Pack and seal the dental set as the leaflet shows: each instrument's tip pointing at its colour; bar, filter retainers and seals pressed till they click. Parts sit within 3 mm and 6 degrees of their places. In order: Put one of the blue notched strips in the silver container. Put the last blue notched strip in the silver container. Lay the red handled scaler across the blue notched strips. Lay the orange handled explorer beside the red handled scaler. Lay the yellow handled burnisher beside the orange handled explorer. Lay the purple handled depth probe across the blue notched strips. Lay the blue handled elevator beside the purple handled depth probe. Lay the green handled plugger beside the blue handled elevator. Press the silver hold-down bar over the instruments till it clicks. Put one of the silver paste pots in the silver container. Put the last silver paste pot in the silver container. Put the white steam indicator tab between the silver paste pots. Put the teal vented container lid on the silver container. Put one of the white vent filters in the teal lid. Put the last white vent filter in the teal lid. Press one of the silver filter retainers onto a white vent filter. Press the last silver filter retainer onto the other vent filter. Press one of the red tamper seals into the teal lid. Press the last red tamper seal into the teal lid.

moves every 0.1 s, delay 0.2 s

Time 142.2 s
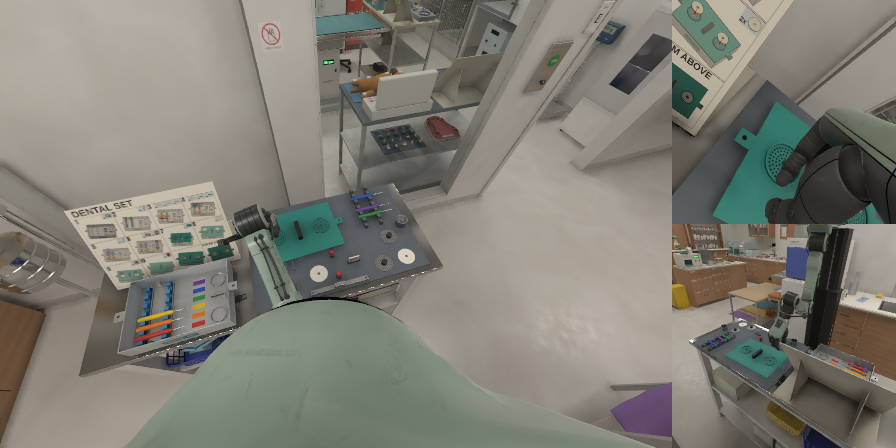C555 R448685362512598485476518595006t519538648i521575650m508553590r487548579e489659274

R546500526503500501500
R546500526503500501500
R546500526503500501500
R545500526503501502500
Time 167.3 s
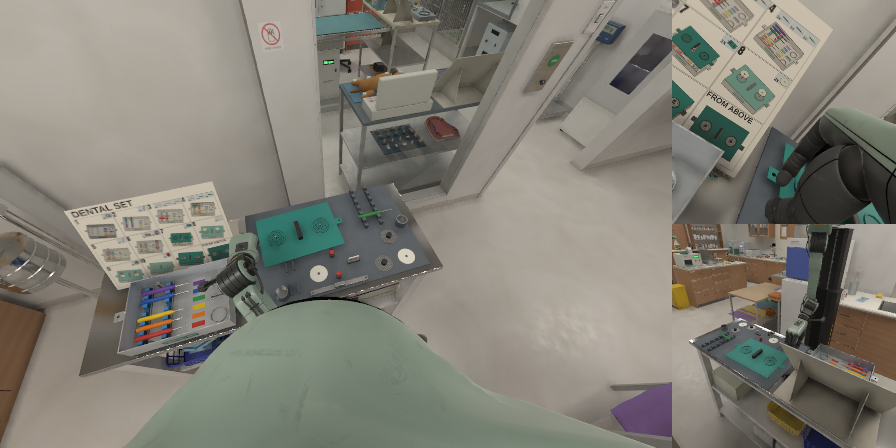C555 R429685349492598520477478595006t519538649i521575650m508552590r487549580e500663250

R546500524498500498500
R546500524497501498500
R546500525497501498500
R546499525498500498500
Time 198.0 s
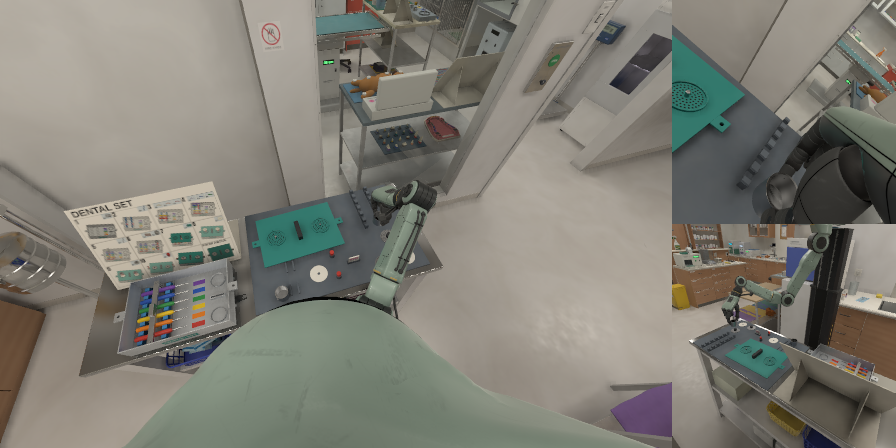C555 R541679387501600501461500592023t520527649i520584650m508553576r487550568e524652289

R450501483499493501500
R451501483500493501500
R451501482500493501500
R451500482499493501500
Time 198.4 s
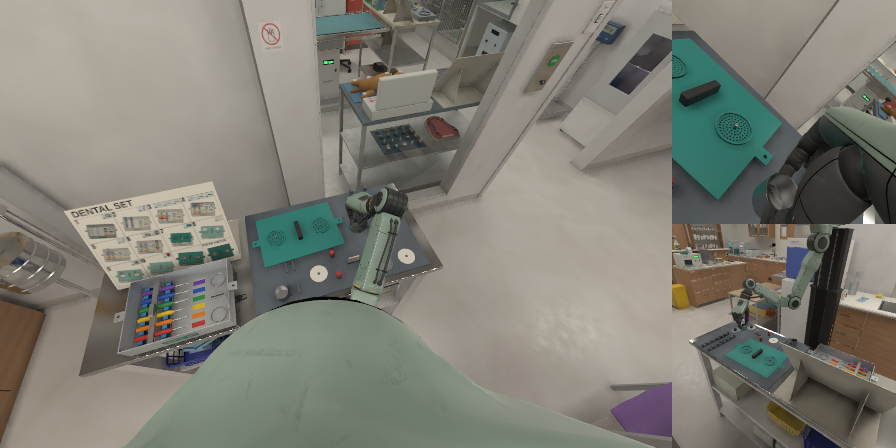C555 R519679379501600500452500588023t520527649i520584650m508554576r486552568e514657281

R451500483499493500500
R451500483500493500500
R451501483500493501500
R451500483500493501500
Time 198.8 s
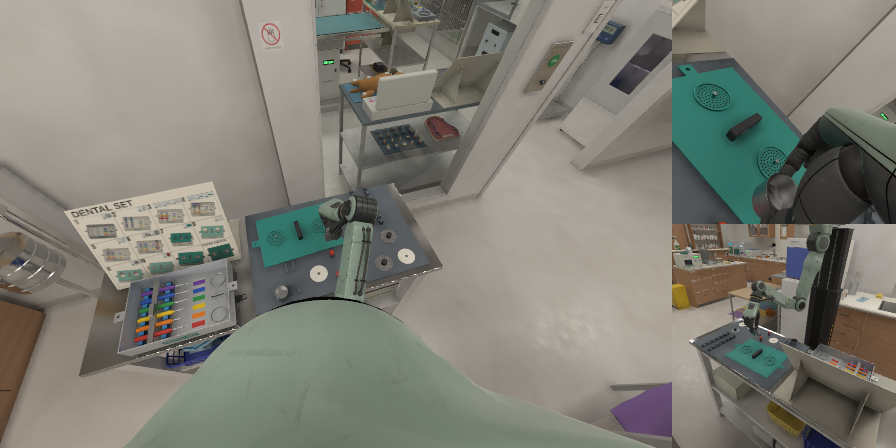C555 R497679371501600500443501582023t520527649i520584650m508554576r486552568e507660274

R451500483500493501500
R451500482499493501500
R451500482499493501500
R451500483500493501500
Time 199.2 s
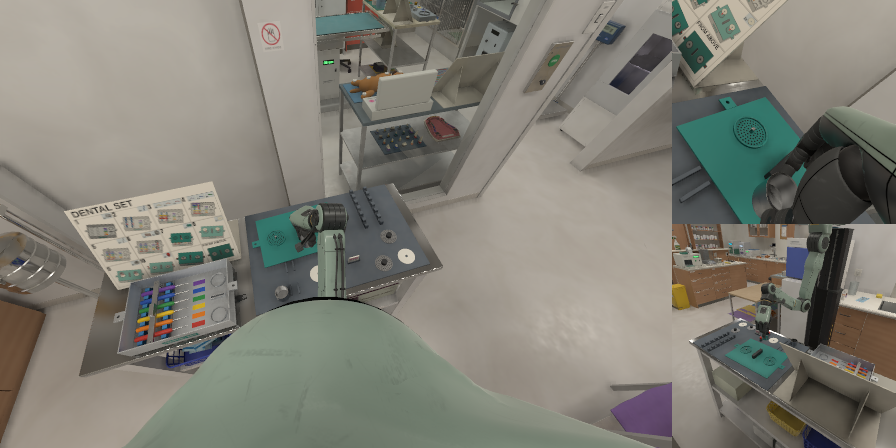C555 R475679364501600501435500576023t520527649i520584650m508554576r486552568e502661268

R451500483500493501500
R452500483500494501500
R452500483500494501500
R452500483500494501500
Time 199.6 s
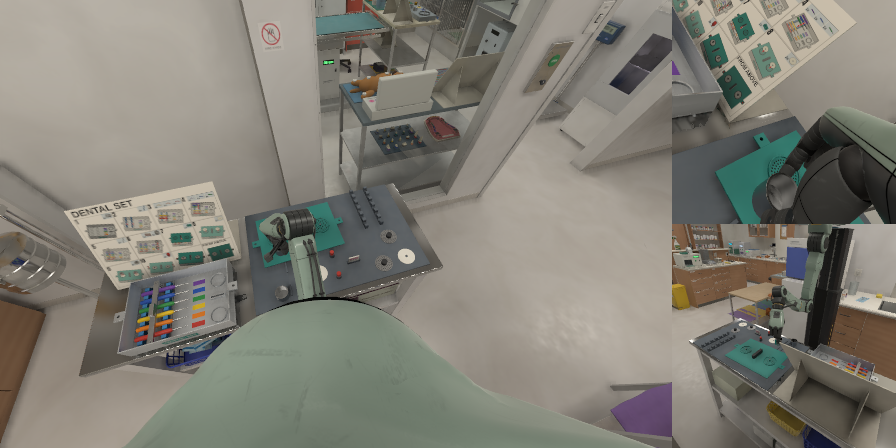C555 R453679356501600500427501569023t520527649i520584650m508554576r486552568e498662265

R451499483500494501500
R451499483500494501500
R451500483500494501500
R451500483500494501500
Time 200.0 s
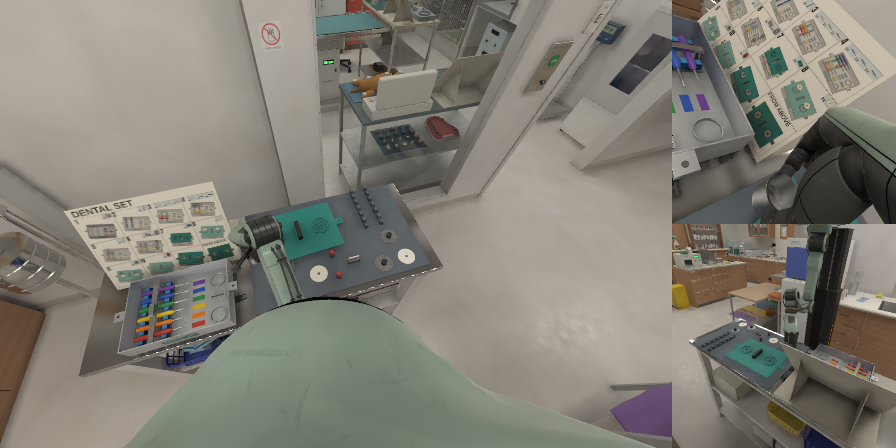C555 R431679348501600501421501562023t520527649i520584650m508554576r486552568e494661265

R452503483499495501500
R452506484500497501500
R460514486500498501500
R475524491
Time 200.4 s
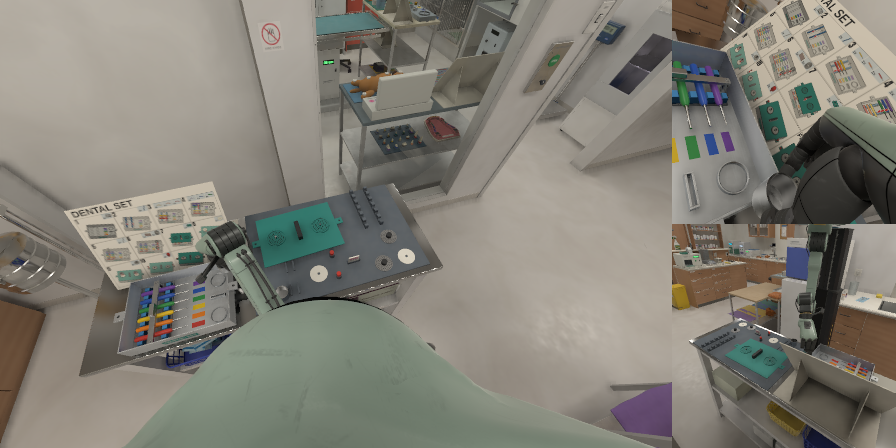C555 R409680340501600500417501555023t520527649i520584650m508554576r486552568e487660267

R489529496
R497527499
R500518501
R501507501
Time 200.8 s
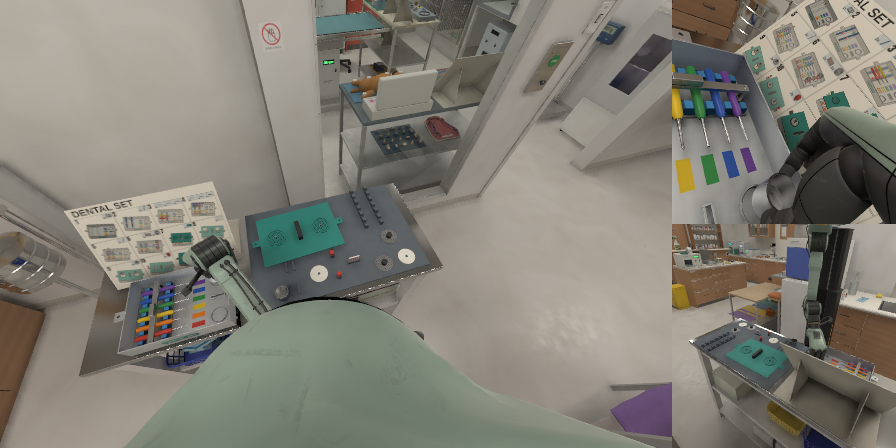C555 R399691336501600500416501554023t520527649i520584650m508554576r486552568e484660266

hold
R501500500
hold
hold
R500502500
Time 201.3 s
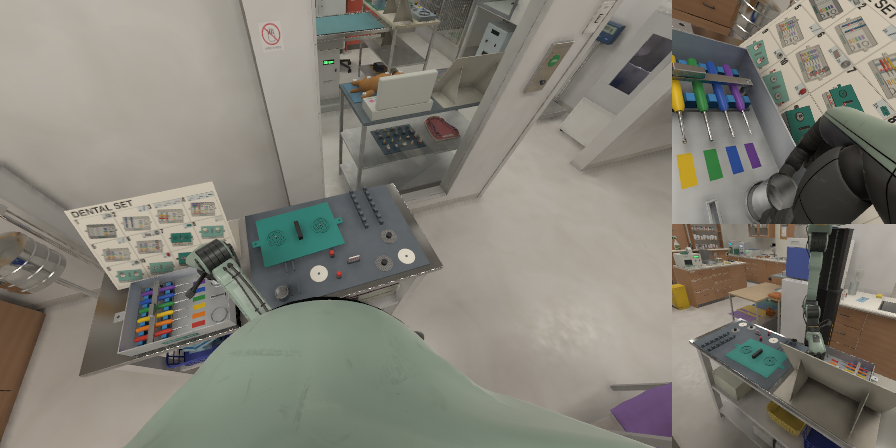C555 R399694337500600500416500554023t520527649i520584650m508554576r486552568e485660265

R499504499
R499505499499500500500
R500504500
R500504500
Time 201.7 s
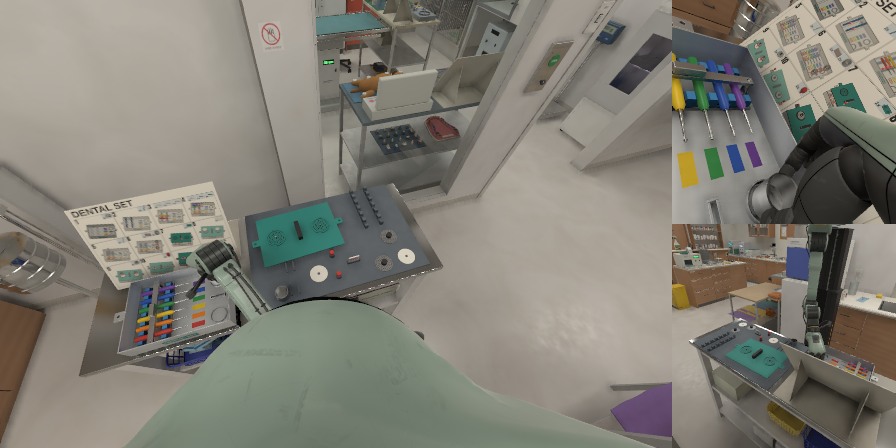C555 R399695337500600500416500554023t520527649i520584650m508554576r486552568e485660265

R500504500
hold
hold
hold
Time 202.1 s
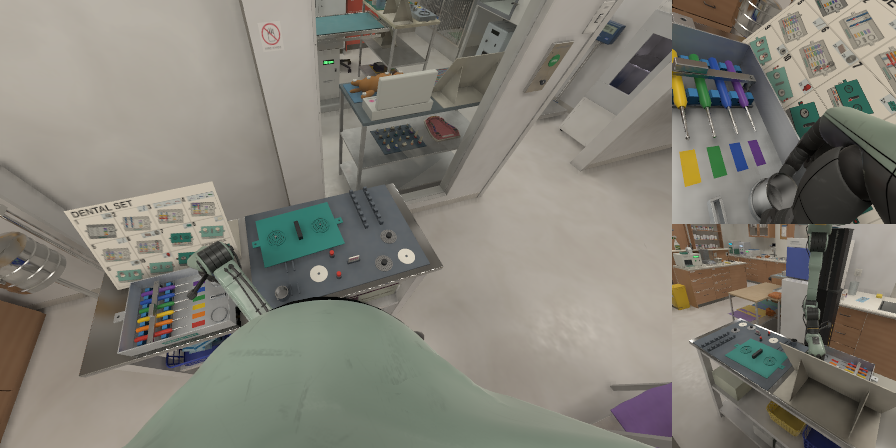C555 R399697336500600499416501554023t520527649i520584650m508554576r486552568e485660265

Rt501507499i501494499
R500499500t500501500i500499500
Rt500499500i500501500
R500498500
R500497500t500499500i500501500
R500496500t500499500
R500489500t500495500i500505500m500500501r500500501
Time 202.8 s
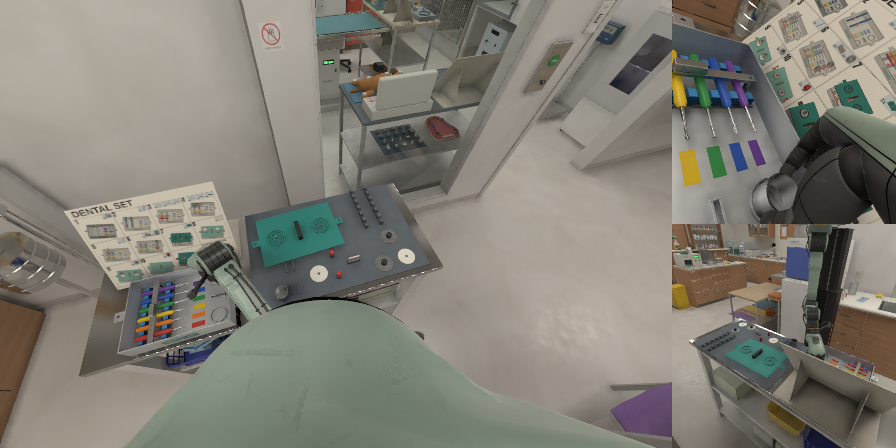C555 R399696336500600499416501554026t519525649i520586650m508554576r486552568e485660265

R502481499t500493500i500507500m500499506r500498505
R511477497500500499500t500495500m500500507r501497508
R523478495500499499500m500500507r501497508
R535485493499498499500m500500506r500499506
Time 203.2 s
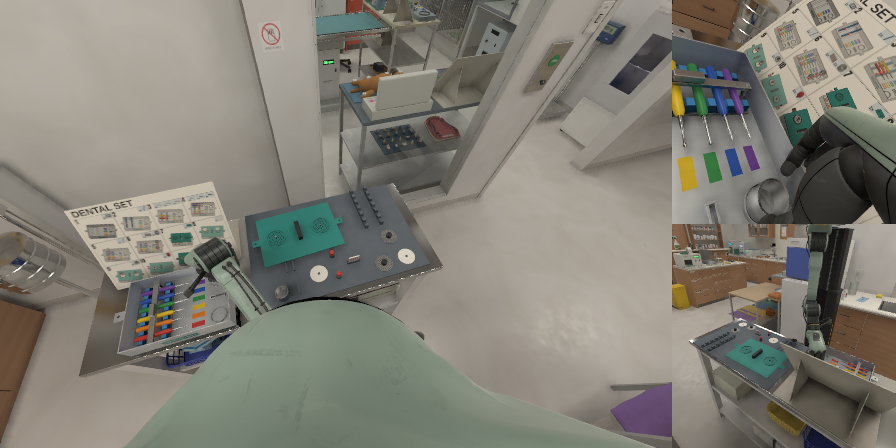C555 R399692336500600499416501554032t519521649i520590650m508554578r486551569e485660265

R544493491498498498500m500499505r500500504
R548498490498498498500m500499505
R548501490499498498500m500499503r500500502
R548501490499498497500
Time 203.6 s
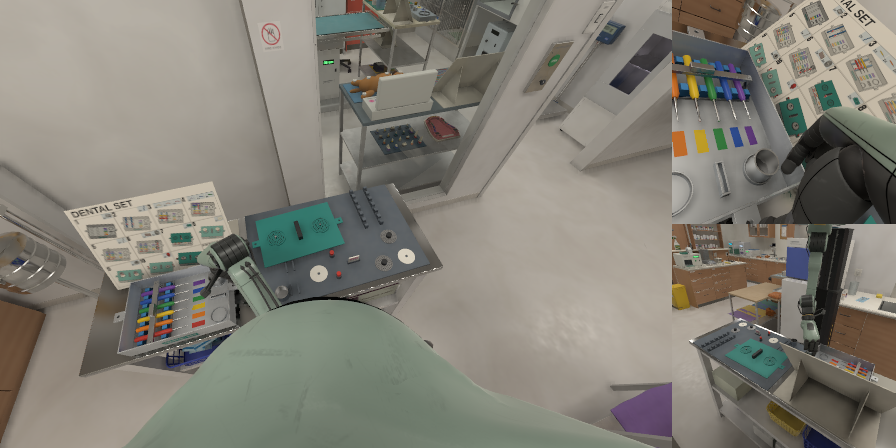C555 R416685333502600499415502552035t519519649i520593650m508553587r486549578e491662261

R548501490498498497500
R548501490498497497500
R548502490
R545503490499498498500
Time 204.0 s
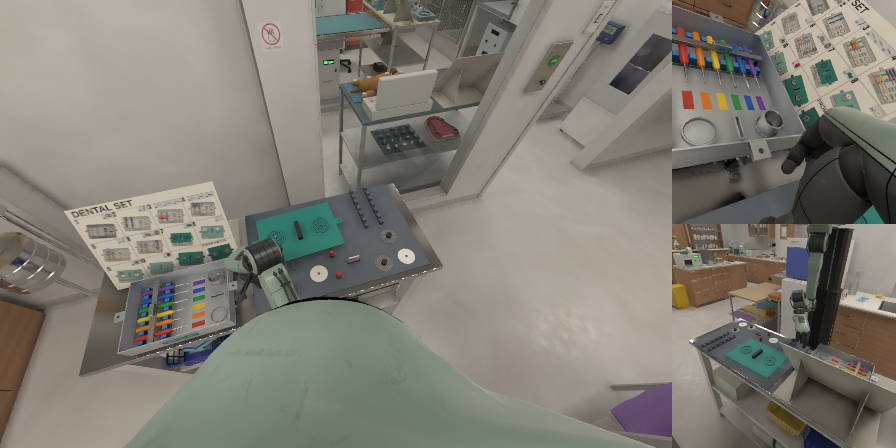C555 R438685328504600497413505549035t519519649i520593650m508553589r486549580e500663252

R540505491499498497500
R528511494
R516515497
R507510499499500499500
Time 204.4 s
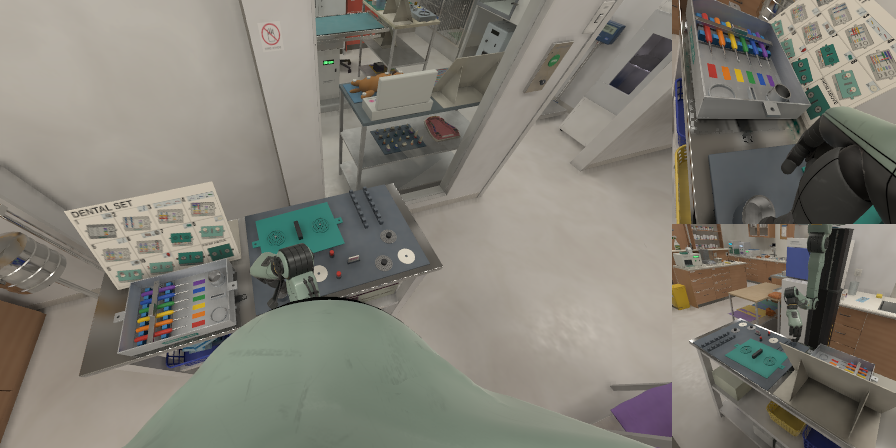C555 R455686325506600497412507547035t519519649i520593650m508553589r486549580e504663243

R502503500
hold
hold
R500509498
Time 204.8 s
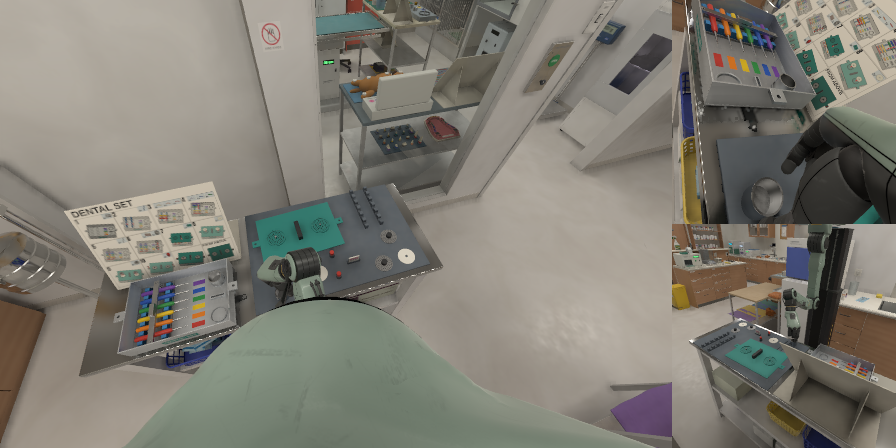C555 R459690324507600496412508547035t519519649i520593650m508553589r486549580e504663240

R500517497
R500517498
R500513499
R500507499
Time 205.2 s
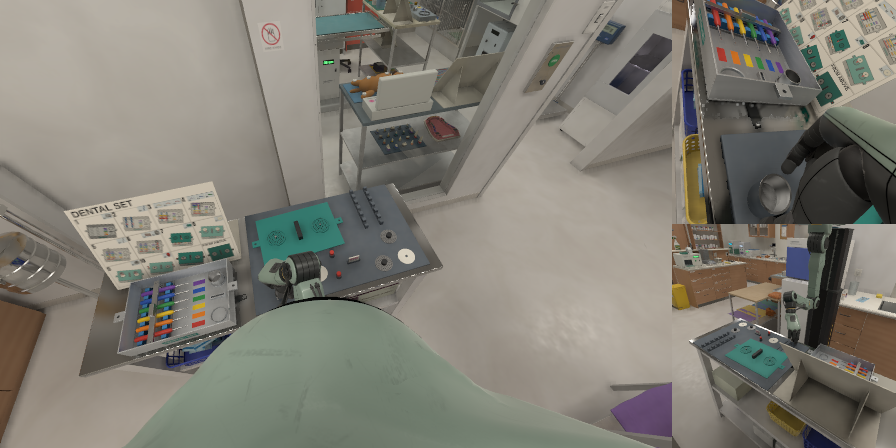C555 R459693323508600496412509547035t519519649i520593650m508553589r486549580e505663238

hold
R500500500
hold
Rt500502500i500498500
Rt500506500i500495500
Rt500509500i500491500
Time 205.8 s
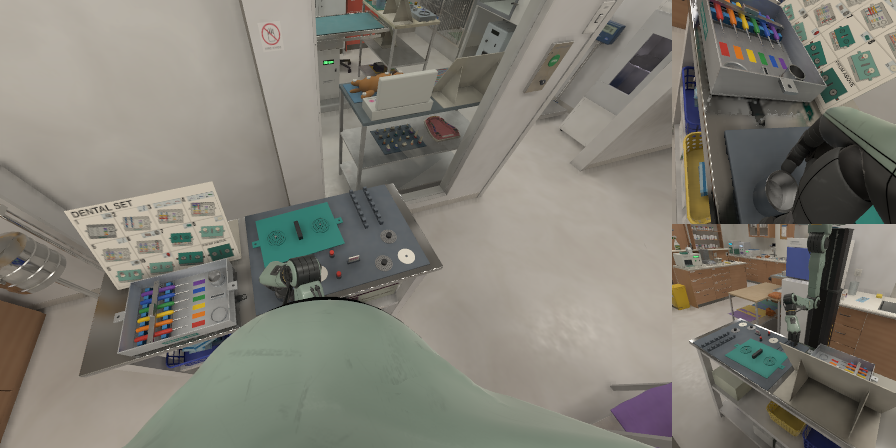C555 R459697323508600496412509547035t519519649i520593650m508553589r486549580e505663236

Rt500510500i500495500
Rt500504500i500495500
Rt500500499
Rt501504499i501492499m500500498r500500498
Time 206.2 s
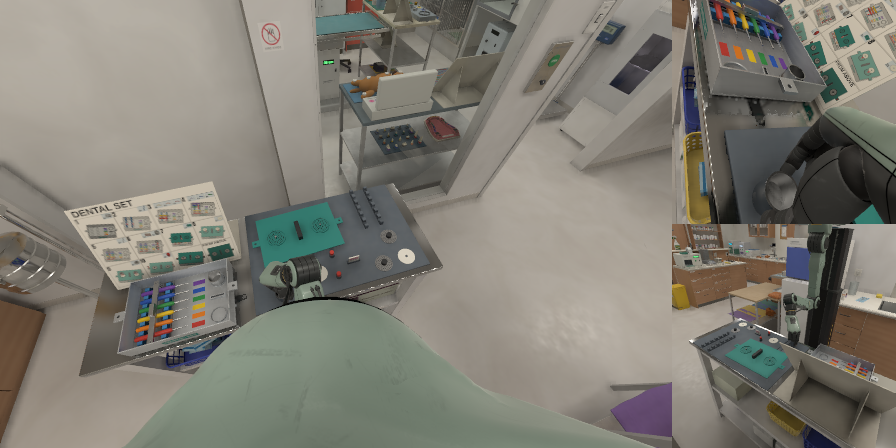C555 R459697323508600496412509547024t519527649i520587650m508552589r486549580e505663236

Rt501510498i501488498m500500496r500500496
R500498500t501512498i501488497
R500489500t501514497i502487497m500500496r500500496
R499479500i502487497m500500496r500500497
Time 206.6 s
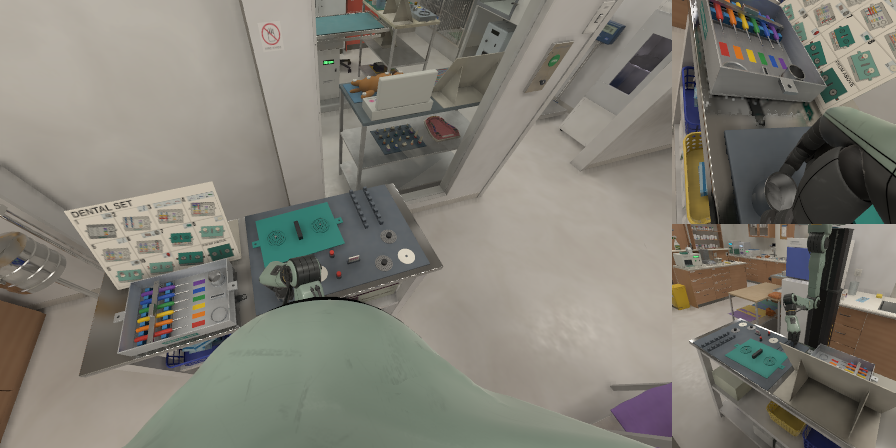C555 R459697323508600496412509547023t520526649i520585650m508553587r486549577e505663236

R492469498m500500496r500500497
R483465495t501513498m500500496r500501497
R469471491
R457482487m500500496r500501497
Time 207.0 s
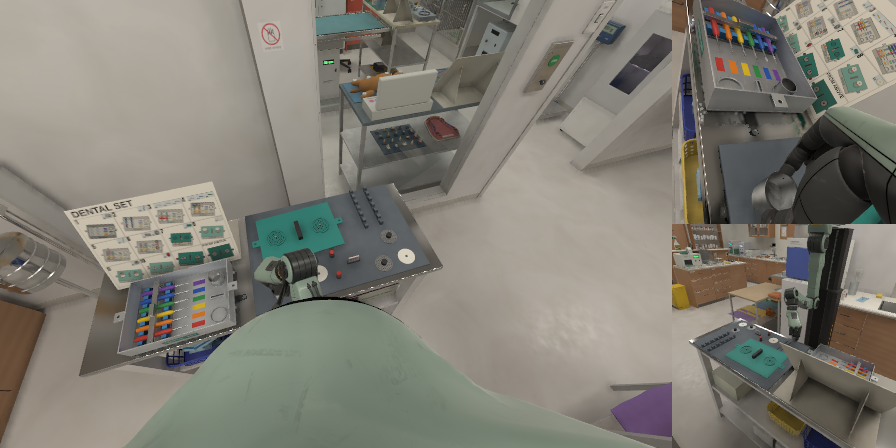C555 R456686322508600497412508547023t519527648i520584650m508553582r486549573e505663239

R452491485
R451497485m500501497r500501497
R450499485
R450501485
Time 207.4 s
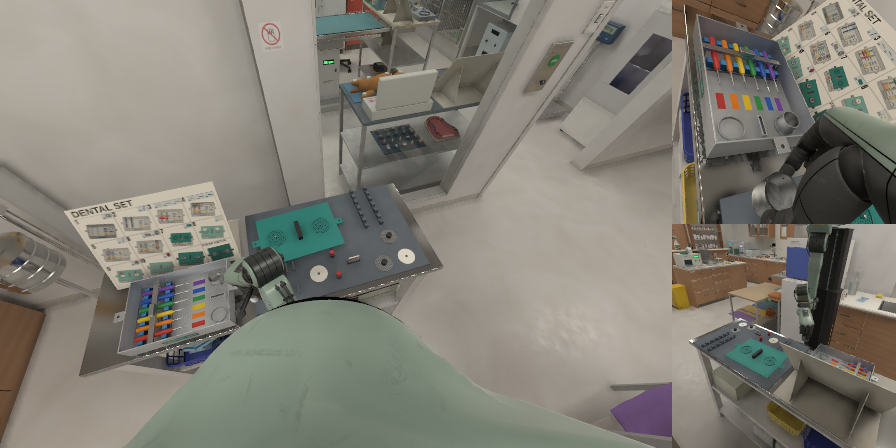C555 R438679316509600496412509547023t519526649i520584650m508553578r486550570e503663246

R451505485m500501499r500501499
R454510486
R466520490
R481529494
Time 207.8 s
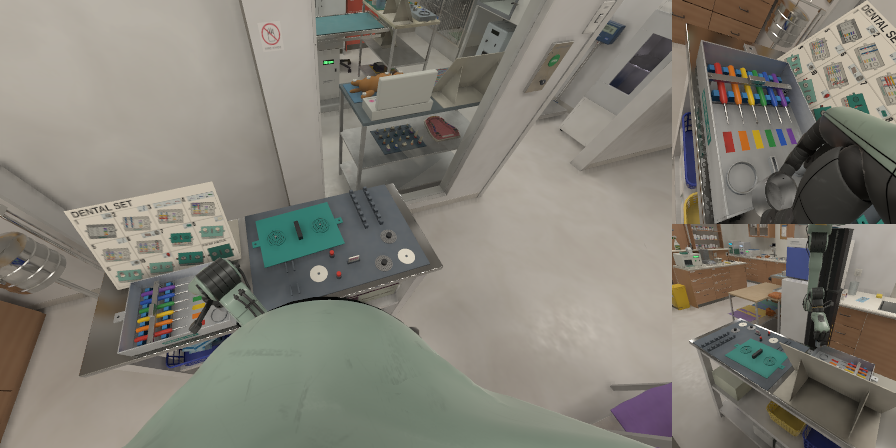C555 R416681309509600496412510547023t519526649i520584650m508554576r486551568e497663252

R493529497
R500524500
R501514501
hold
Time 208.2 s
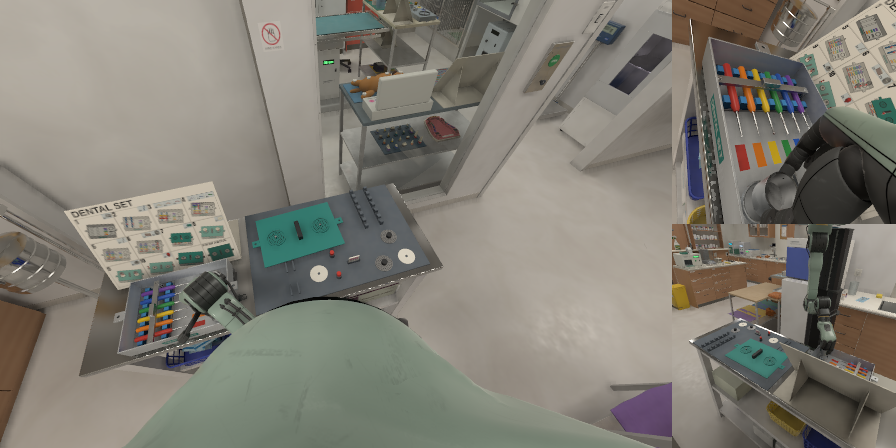C555 R408692307508600496412509547024t519526649i520584650m508554576r486552568e496663252

hold
R501500500
hold
hold
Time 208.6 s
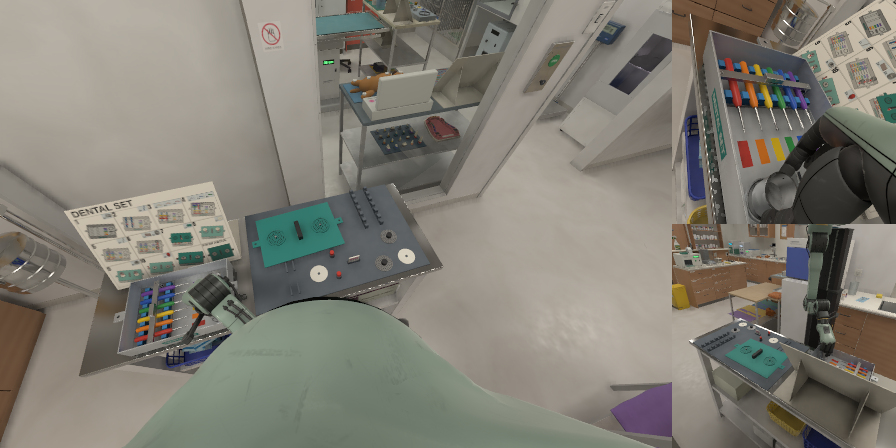C555 R408694307508600496412509547024t519526649i520584650m508554576r486552568e497663251

R500502499
R499504499
R500505499
R500504500
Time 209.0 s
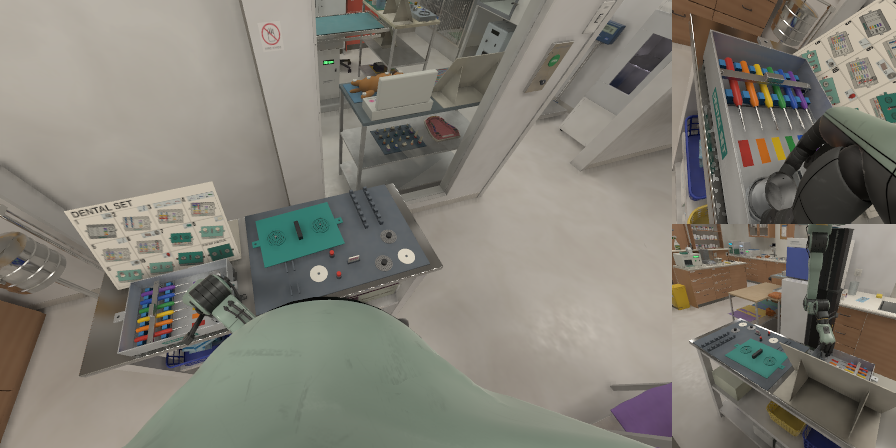C555 R408695307508600496412509547024t519526649i520584650m508554576r486552568e498663251

R500504500501500501500
R500504500
R500503500500500500500
hold
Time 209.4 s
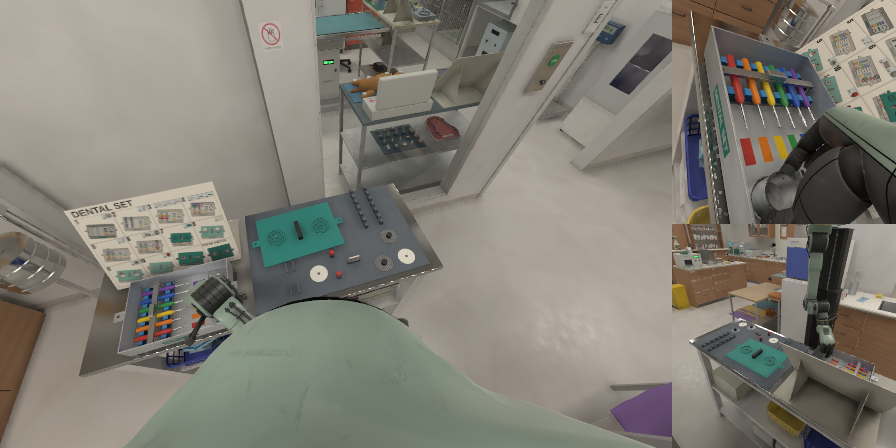C555 R408697307507600497412508547024t519527649i520584650m508554576r486552568e498663250

hold
R500499500t501510498i501490498
Rt500503500i500497500
R500498500t500499500i500501500
hold
R501497500t500499500i500501500
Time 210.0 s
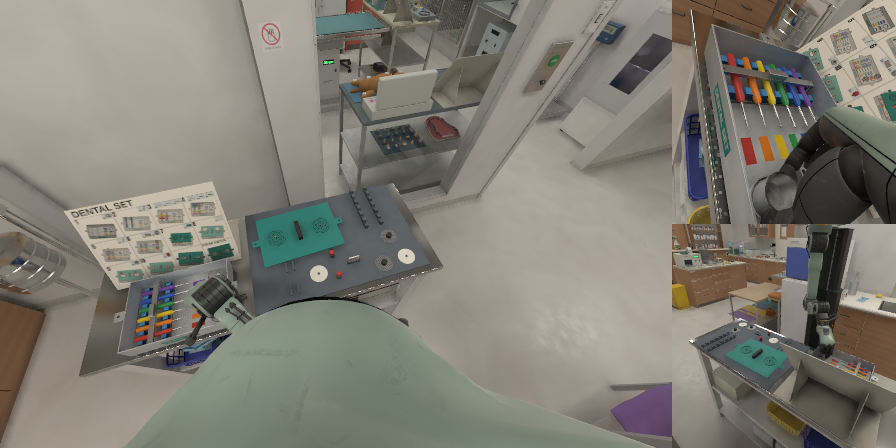C555 R408697307507600497412508547024t519526649i520585650m508554576r486552568e499663250

R500495500
R500488500t500497500i500503500
R502480501m500500501r500500501
R513477505500502500500t500498500m500499503r500499503
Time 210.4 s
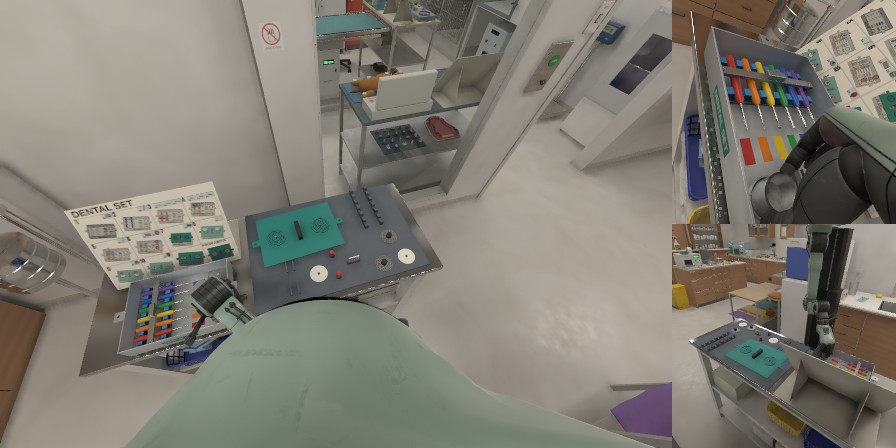C555 R408696307507600497412508547027t519524649i520587650m508554576r486552568e498663250

R525479510500505501500m500499507r500499506
R536487515500508501500m500500507r500499506
R544494519500509501500m500500507r500499506
R547498520501510501500m500500506r500498505
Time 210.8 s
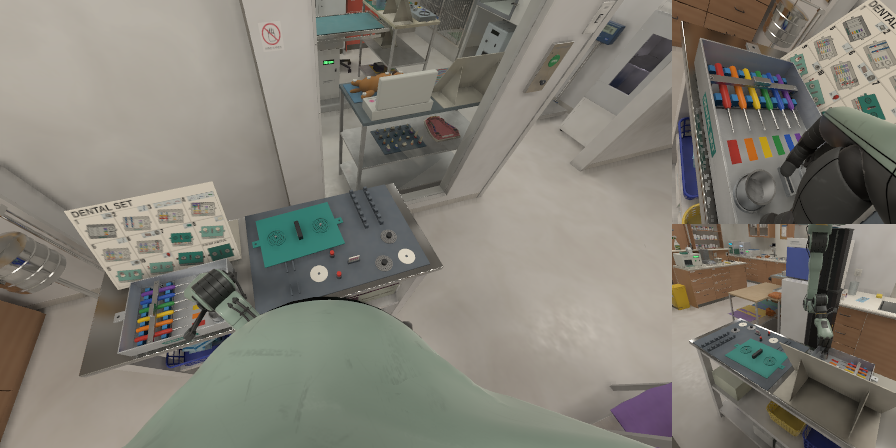C555 R414686309506600497414507550030t519522649i520589650m508553579r486551571e499663250

R547500520501511501500m500499505r500498505
R547501520501512501500m500499504
R547501520502512501500
R548501520502512500500
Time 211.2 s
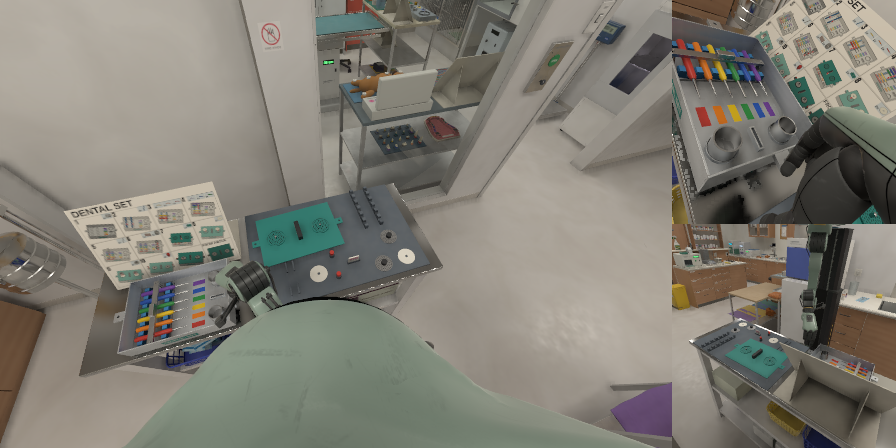C555 R434685318502600497422504563030t519522649i520590650m508553587r486549578e505663243

R548500520502513500500
R547501520502513500500
R547501520502513500500
R547501520502513500500
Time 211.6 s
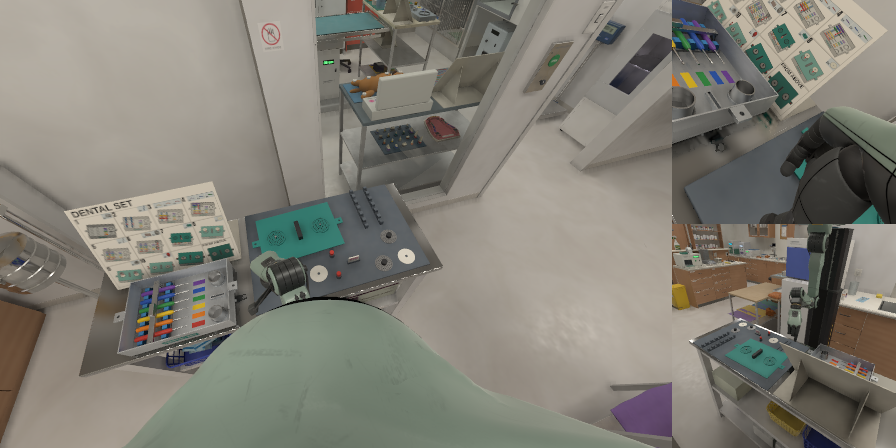C555 R455685327499600498435501576030t519522649i520590650m508552589r486548580e507663235

R547500520503513500500
R548500520503513500500
R548501520502513500500
R547501521502512500500
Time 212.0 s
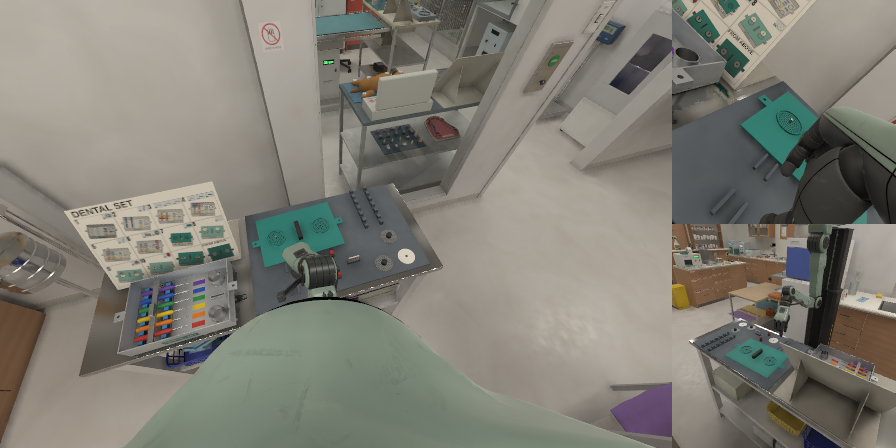C555 R475685336497600502451497587030t519522649i520590650m508552589r486548580e504662232

R547500521502512499500
R547500520502511499500
R547501520502511500500
R545503519502510500500
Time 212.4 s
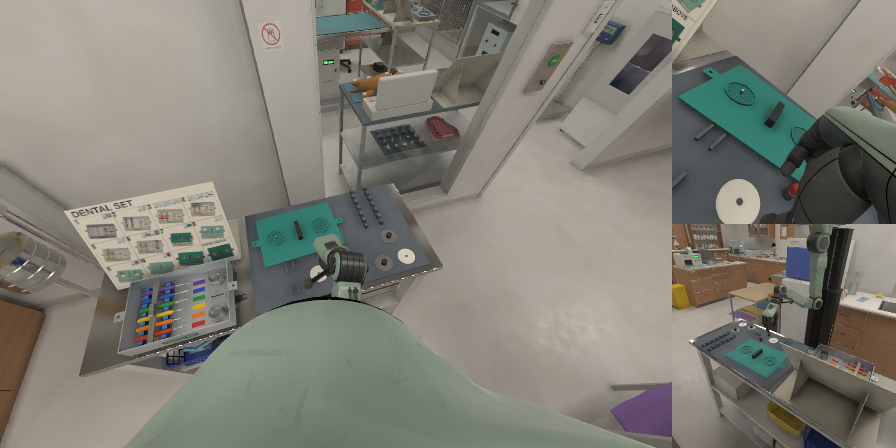C555 R494685344496600505466494594030t519522649i520590650m508552589r486548580e501663237

R540505518502508499500
R529510513501506499500
R517514507
R507510504
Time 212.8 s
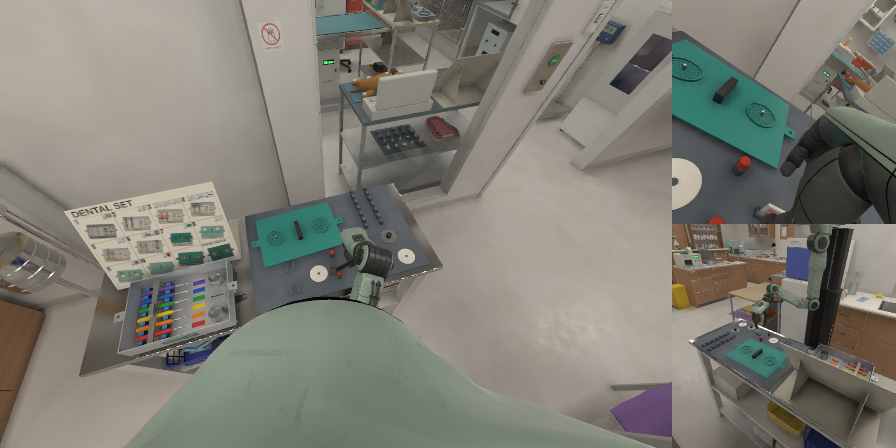C555 R516686353496600508482491598030t519522649i520590650m508552589r486548580e502663244

hold
hold
hold
R500501499t501504500i500496500
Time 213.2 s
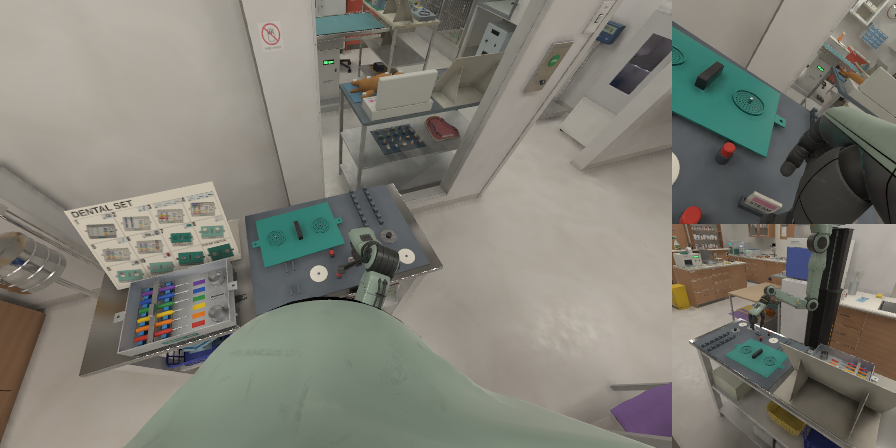C555 R521690355496600508485491598030t519522649i520590650m508552589r486548580e502663246

R499502499t500508500i500493500
Rt500511500i500490500
R500503500t500511500i501489500
R500509500t500511500i501489500
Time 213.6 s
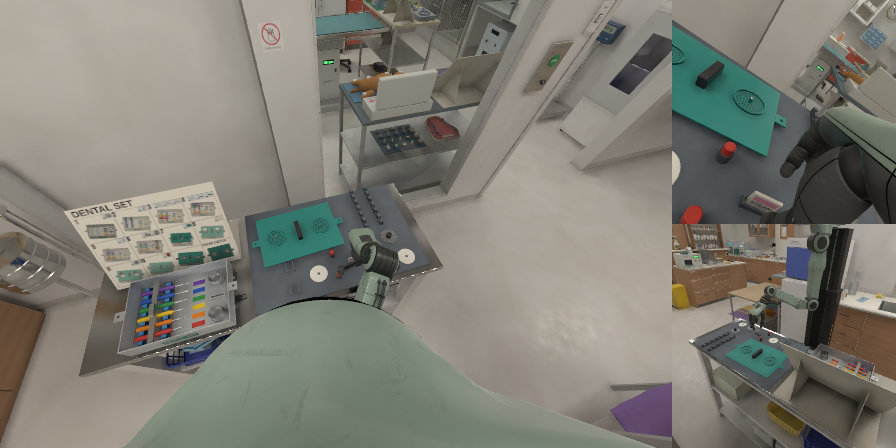C555 R520690355497600509485491598025t520525649i520586650m508552589r486548580e502663245

R500514500t500502499i500496499
R500514500501500499500t501506498i501493498m500500497r500501498
R500511499t500501500i500498500m499500500r500501500
R500506499m500500501r500500501
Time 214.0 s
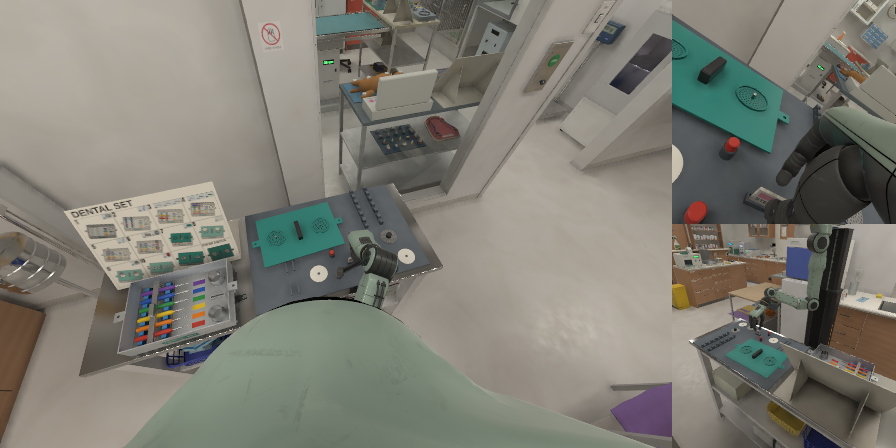C555 R520694355497600508485491598007t519537649i521574650m508552589r486548580e502663244

Rt500501501m500500502
Rt500502499i500497499r500499500
Rt500508498i501492498m500500497r500500497
Rt500502500i500499500m499500500r500500499
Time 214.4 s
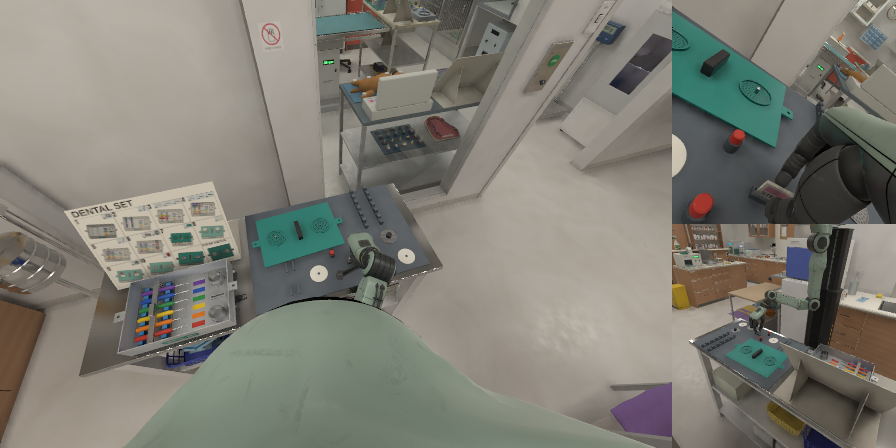C555 R520697355498600509485491598004t520539649i521573650m508552590r486548580e501663243

Rt500502501i500499501m500500501r500500501
Rt500500501i500500501m500500502
Rt500503501i500497501r500500501
Rt500504500i501496500
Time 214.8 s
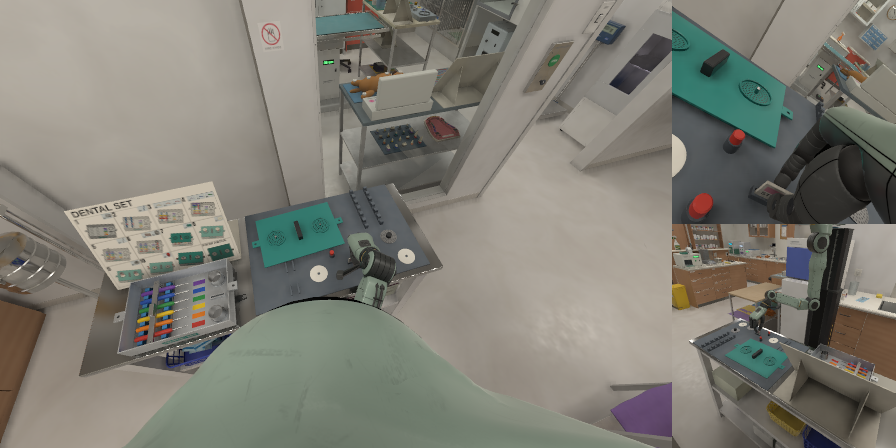C555 R520697355498600509485491598000t520543648i522569650m508552589r486548579e501663243

Rt500505500i501495500
Rt500505500i501495500
Rt500504499i500496499m500500499
R500499500t500508497i501491496m500500497r500500497
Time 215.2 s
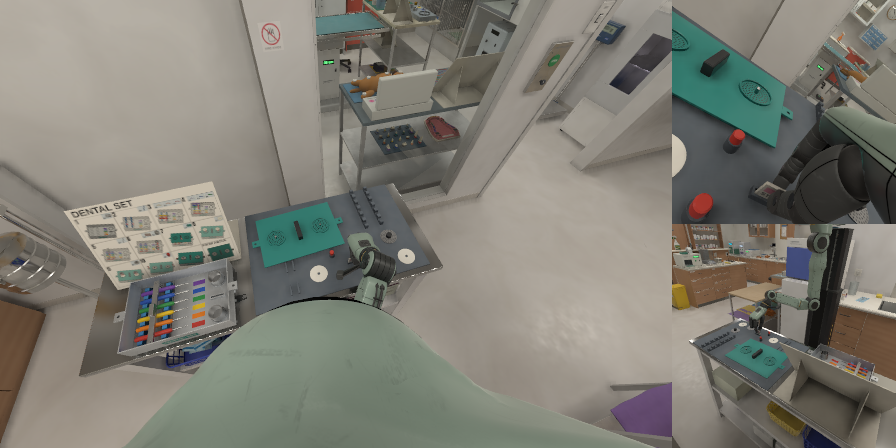C555 R520697355498600509485491598000t520546649i522566651m508552590r486548580e501663243

R500489500t501512495i502487494m500499496r500500496
R498477500m500500496
R490468498t501513496i502487496m500500496r500500496
R479464494m500500496
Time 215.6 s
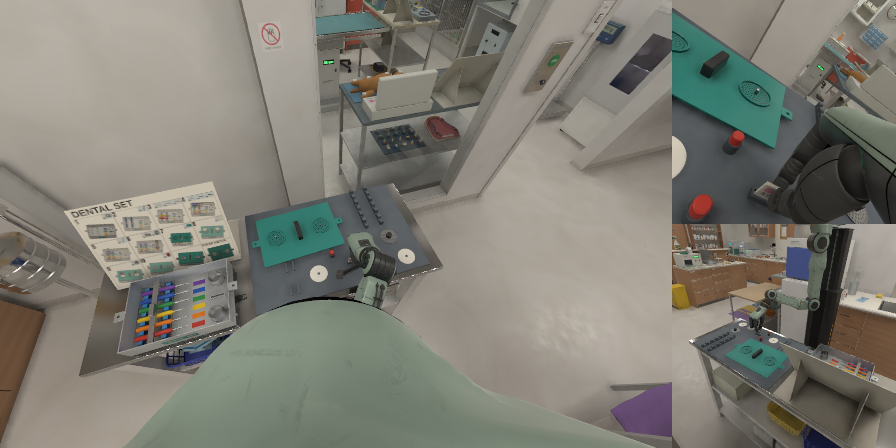C555 R520695355498600509485491598000t519547649i522565650m508552587r486548577e501663243

R464471490m500500496r500500497
R453484486t502512496m500500496r500501497
R450493485
R452498486m500500496r500501497
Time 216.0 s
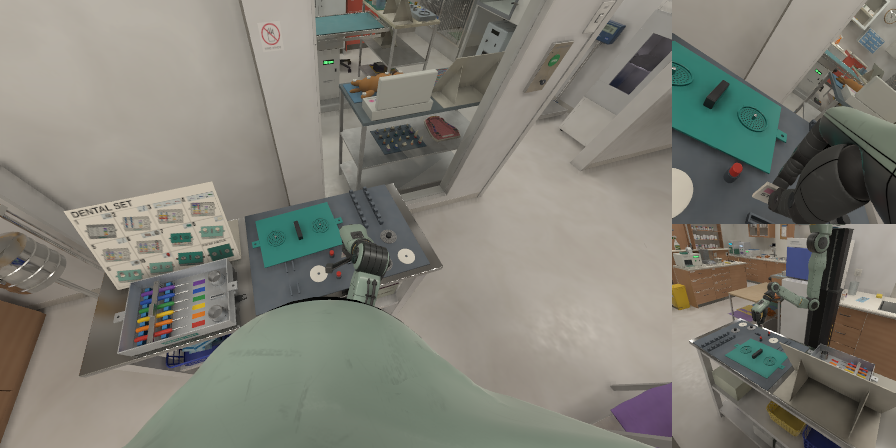C555 R511681352498600510485490598000t519547649i522564650m508552582r486548573e501663243

R454500487
R456500488m500501497r500501497
R456500488
R456501487
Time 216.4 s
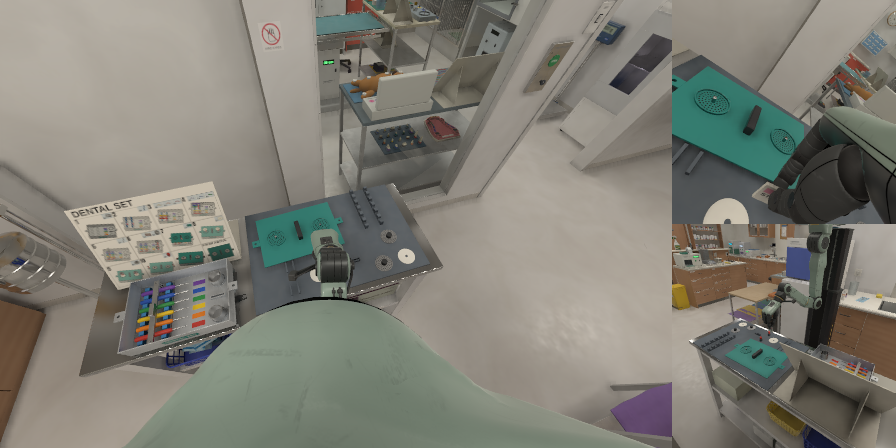C555 R490679346499600509485491598000t519547649i522564650m508552578r486550570e503663235

R456501487m500501499r500502499
R456500488
R456500488
R455500488499500501500
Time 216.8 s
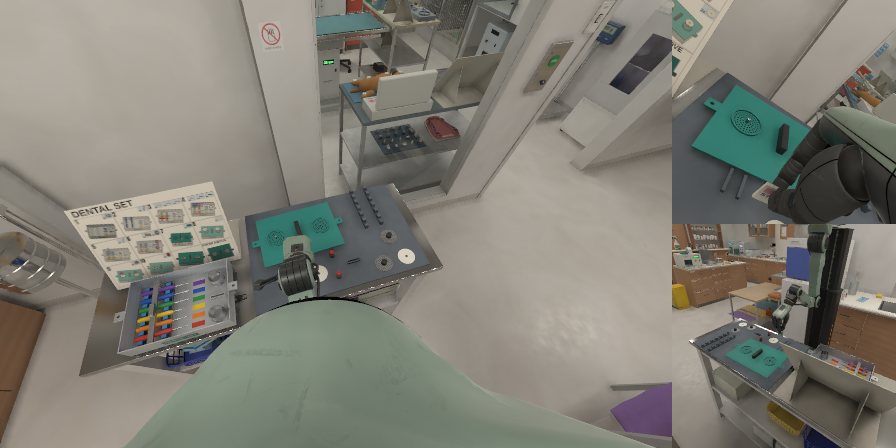C555 R472679341499600509485490598000t519547649i522564650m508553576r486550568e508662234

R454500487
R451500486
R449500485
R448500485
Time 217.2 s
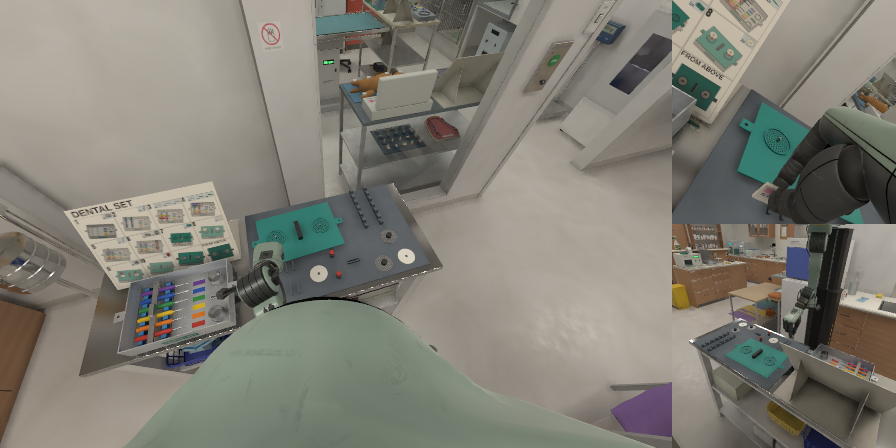C555 R450679335499600509485491598000t519547649i522564650m508554576r486552567e508663240

R448500486
R448501485
R448504485
R454510487
